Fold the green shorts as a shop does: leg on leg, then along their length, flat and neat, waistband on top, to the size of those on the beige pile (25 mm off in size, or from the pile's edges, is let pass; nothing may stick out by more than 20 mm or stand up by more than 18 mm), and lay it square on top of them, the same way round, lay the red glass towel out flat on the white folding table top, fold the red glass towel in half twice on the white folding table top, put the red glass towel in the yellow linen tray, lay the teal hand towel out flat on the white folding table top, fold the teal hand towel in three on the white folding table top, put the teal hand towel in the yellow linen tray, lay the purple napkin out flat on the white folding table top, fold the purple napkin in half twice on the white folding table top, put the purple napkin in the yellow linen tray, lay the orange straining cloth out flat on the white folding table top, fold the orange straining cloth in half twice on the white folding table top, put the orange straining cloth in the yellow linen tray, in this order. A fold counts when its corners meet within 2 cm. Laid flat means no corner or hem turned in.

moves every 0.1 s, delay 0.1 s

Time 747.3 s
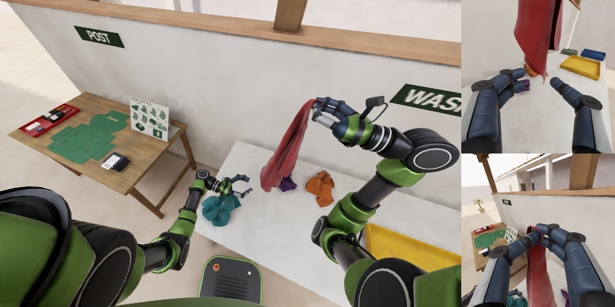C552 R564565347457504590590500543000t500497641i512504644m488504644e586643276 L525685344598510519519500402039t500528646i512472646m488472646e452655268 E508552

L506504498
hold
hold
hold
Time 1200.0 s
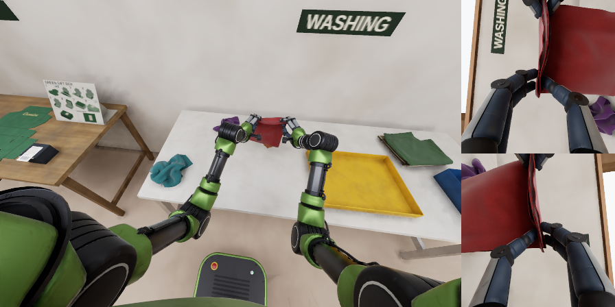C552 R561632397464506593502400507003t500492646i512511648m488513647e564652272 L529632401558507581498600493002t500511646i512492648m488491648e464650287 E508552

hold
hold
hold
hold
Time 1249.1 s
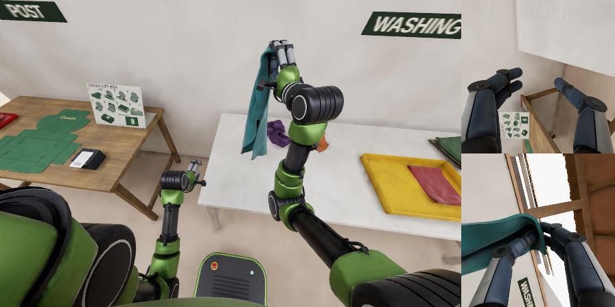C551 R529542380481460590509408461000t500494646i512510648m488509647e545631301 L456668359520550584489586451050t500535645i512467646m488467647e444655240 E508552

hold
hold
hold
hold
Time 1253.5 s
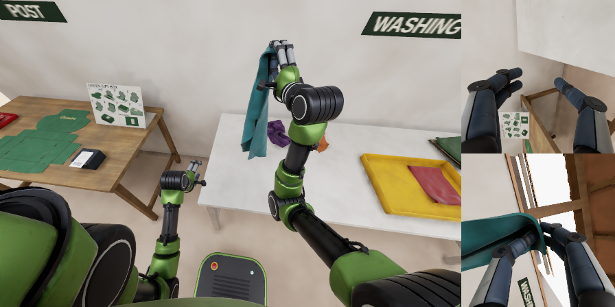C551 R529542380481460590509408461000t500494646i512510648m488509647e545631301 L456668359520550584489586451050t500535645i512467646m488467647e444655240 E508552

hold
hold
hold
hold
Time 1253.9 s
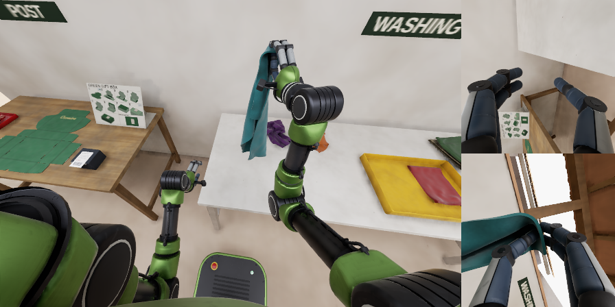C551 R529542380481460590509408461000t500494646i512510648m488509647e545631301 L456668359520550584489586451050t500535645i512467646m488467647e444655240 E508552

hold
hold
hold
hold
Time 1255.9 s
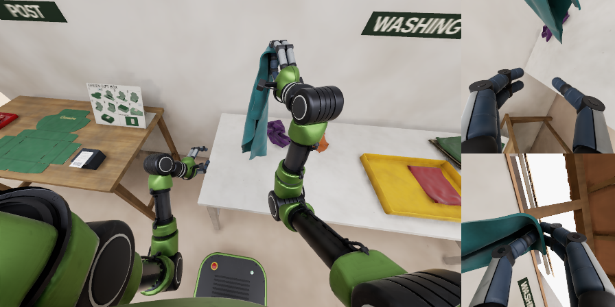C551 R529542379481460590509408461000t500494646i512510648m488509647e545631301 L469642362548538579528579446044t500531645i512470646m488470646e444656256 E508552

L518468503496504480500
L519469503495505480500
L519469503493506481500
L519470503492507483500t500499500
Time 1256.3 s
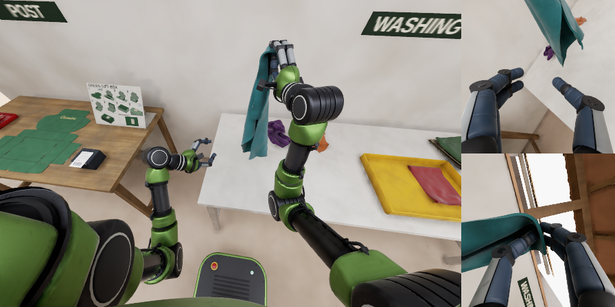C551 R529542379481460590509408461000t500494646i512510648m488509647e545631301 L476631363559528575543568441045t500532646i512469646m488469646e443656263 E508552

L519470504490507484500i500501500m500501500
L519471504490507484500i500501500
L519472503490508483500
L520473502490508483500t500499500
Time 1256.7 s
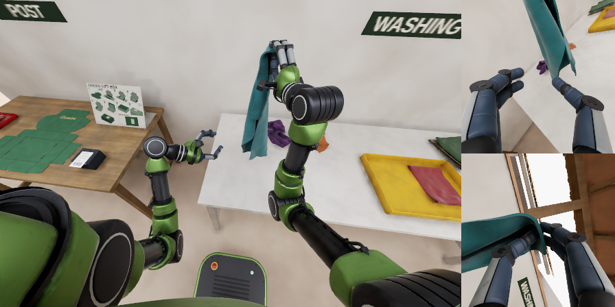C551 R529542379481460590509408461000t500494646i512510648m488509647e545631300 L483621365570523567550551430044t500531646i512470646m488470646e442654273 E508552

R500499498 L520473502490508483500i500501500m500501500
L520473503490507483500
L519474503490507483500
L520475503490507484500t500499499
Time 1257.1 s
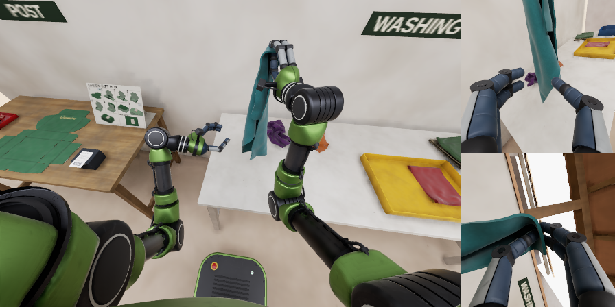C551 R529542379481460590509408461000t500494646i512510648m488509647e545631300 L490611366580516558552531420043t500530646i512470646m488470646e442652281 E508552

L520476503490507484500t500499500i500501500m500501500
L519477503490507484500
L517481502491506486500
L513485500494505489500
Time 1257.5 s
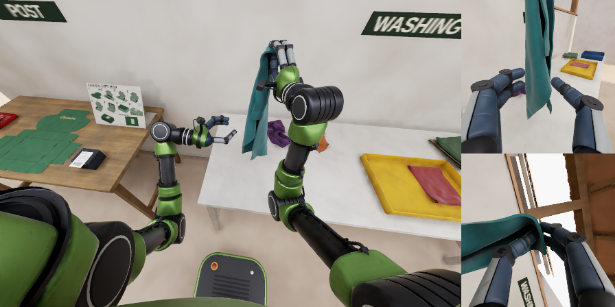C551 R529542379481460590509408461000t500494646i512510648m488509647e544631300 L497603367587506549549510413041t500530646i512471646m488471646e443650286 E508552

L508491499496503493500
hold
hold
hold
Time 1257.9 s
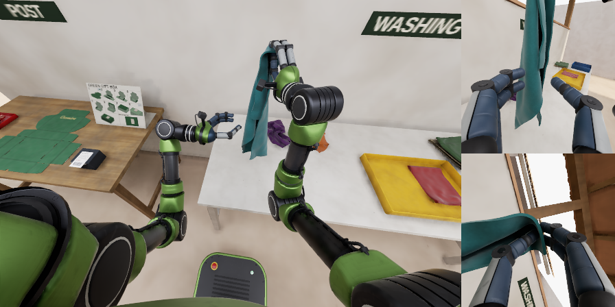C551 R529542379481460590509408461000t500494646i512510648m488509647e544631300 L500599367589501545545500411041t500529646i512471646m488471646e444649288 E508552

hold
hold
hold
L501500499
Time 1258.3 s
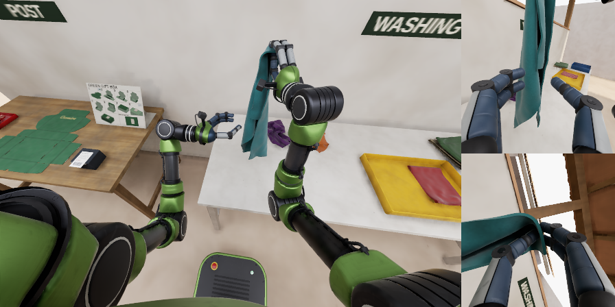C551 R529542379481460590509408461000t500494646i512510648m488509647e544631300 L500599367589500545545500411041t500529646i512471646m488471646e444650288 E508552

hold
hold
L501499498
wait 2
L502497499501501500500t500499500i500501500m500501500
L504495499i500500501m500500501
L507492500501502500500t500495499i500503500m500503500
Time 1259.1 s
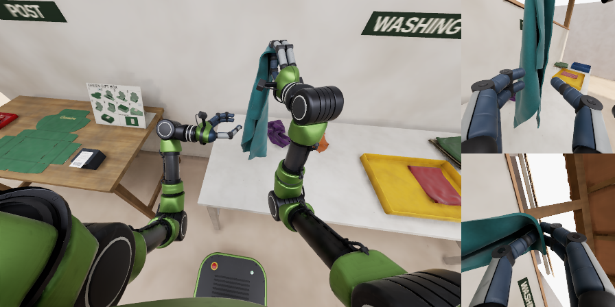C551 R529542379481460590509408461000t500494646i512510648m488509647e544631300 L501599367589500545545500411040t500529646i512472646m488472646e444649288 E508552

L509491500500503500500t500498500
L511490501500504500500t500495499i500504499m500504499
L512491502500504500500t500499500i500501500m500501500
L513493502500504500500t500501500i500501500m500501500
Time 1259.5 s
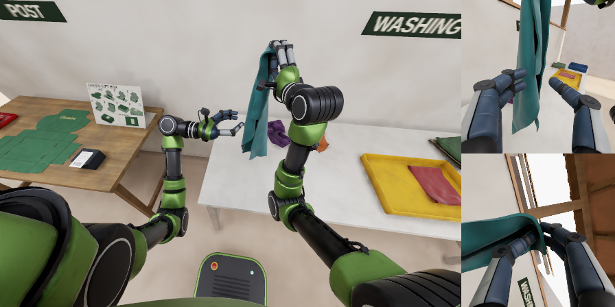C551 R529542379481460590509408461000t500494646i512510648m488509647e544631300 L504596368591500541541500409034t500525645i512474646m488474646e445648291 E508552

L514495502500504500500t500500501
L514497503500505500500i500501500m500501500
L514498504500506500500
L513498506500506500500
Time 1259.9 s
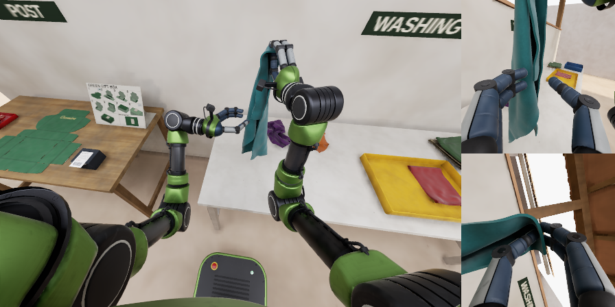C551 R529542379481460590509408461000t500494646i512510648m488509647e544631300 L509594369593500536536500407033t500525646i512475646m488475647e446646295 E508552

L512499507501505500500
L509499507t500500499
L506500506
hold
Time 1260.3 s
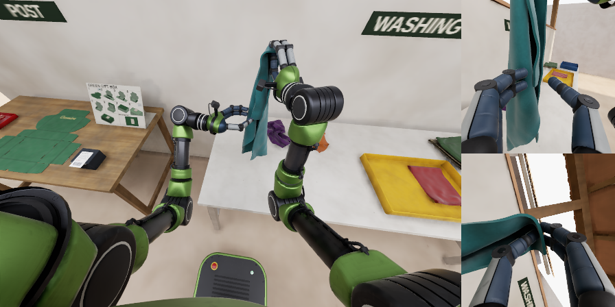C551 R529542379481460590509408461000t500494646i512510648m488509647e544631300 L513594372595500531531501405032t500525646i512475646m488475646e448644299 E508552

hold
hold
hold
hold
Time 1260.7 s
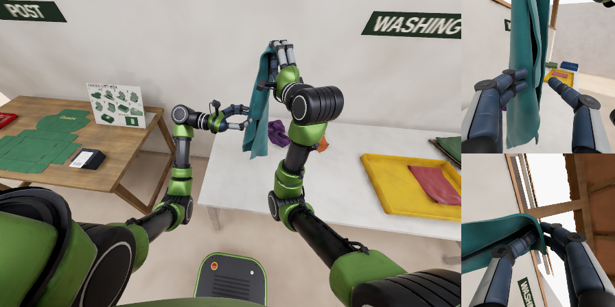C551 R529542379481460590509408461000t500494646i512510648m488509647e544631300 L513594373595500531531501405033t500525645i512475646m488475646e448643300 E508552

hold
hold
hold
hold
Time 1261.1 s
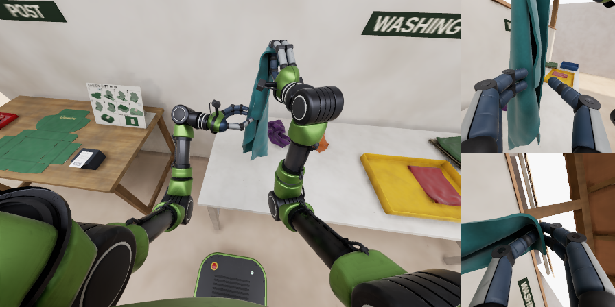C551 R529542379481460590509408461000t500494646i512510648m488509647e544631300 L513594373595500531531501405033t500525645i512475646m488475646e448643300 E508552

hold
L501499499
hold
hold
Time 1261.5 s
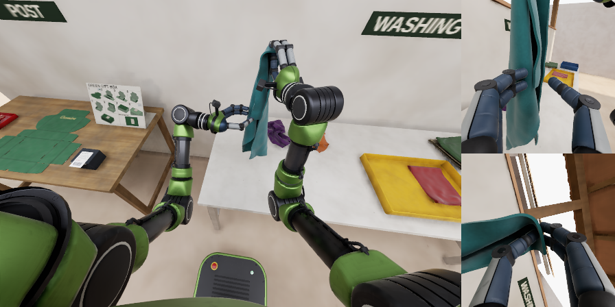C551 R529542379481460590509408461000t500494646i512510648m488509647e544631300 L513594373595500531531501405033t500525645i512475646m488475646e448643300 E508552

hold
hold
hold
hold
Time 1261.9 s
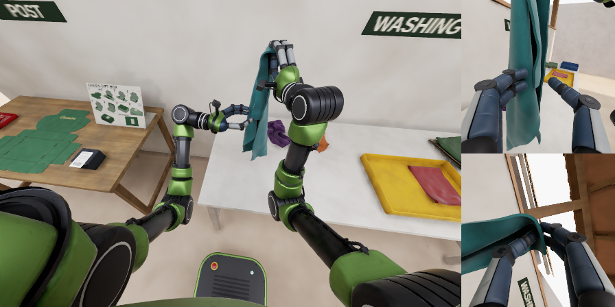C551 R529542379481460590509408461000t500494646i512510648m488509647e544631300 L513594373595500531531501405033t500525645i512475646m488475646e448643300 E508552

hold
hold
hold
hold
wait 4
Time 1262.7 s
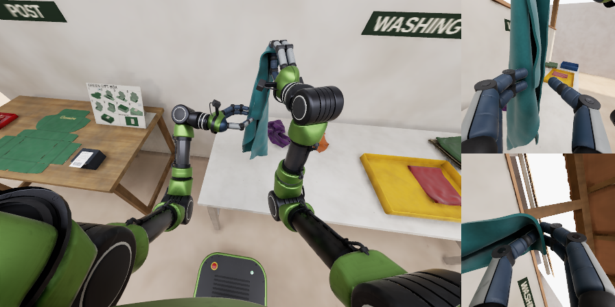C551 R529542379481460590509408461000t500494646i512510648m488509647e544631300 L513594373595500531531501405033t500525645i512475646m488475646e448643300 E508552

hold
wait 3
L499500496
L498501493t500502500i500499500m500499500
L498504489499500501500
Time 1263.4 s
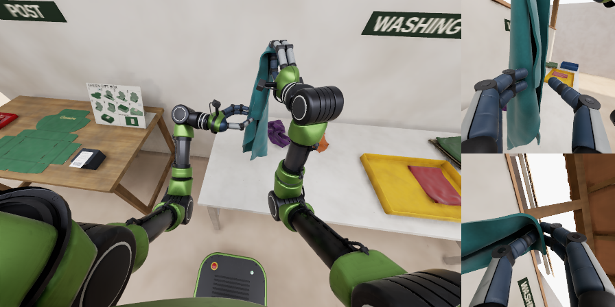C551 R529542379481460590509408461000t500494646i512510648m488509647e544631300 L513594373595500531531501405033t500525645i512475646m488475646e448643300 E508552

L497505487t500503500i500497500m500497500
L498508487m500498500
L499511489500501500500t500503500m500498500
L500513491
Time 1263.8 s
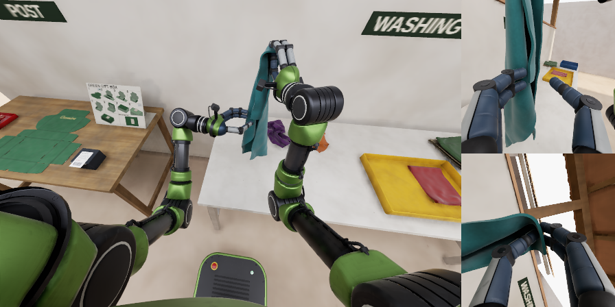C551 R529542379481460590509408461000t500494646i512510648m488509647e544631300 L512596369595501531531500405037t500528645i512473646m488473647e448645297 E508552

L502514493i500498500m500498500
L503515494
L505514494t500501500i500498500m500498500
L506514495
